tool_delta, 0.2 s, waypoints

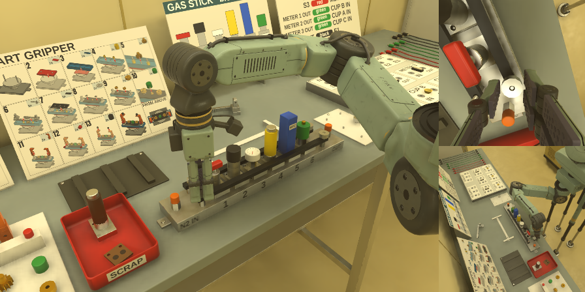R -55 451 544, 0 100 -1, 20 -1 -98, 28. Base. Camera 526, -2 55 84, 100 4 0

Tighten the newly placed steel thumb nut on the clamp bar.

R500500499501500445500 B500500500
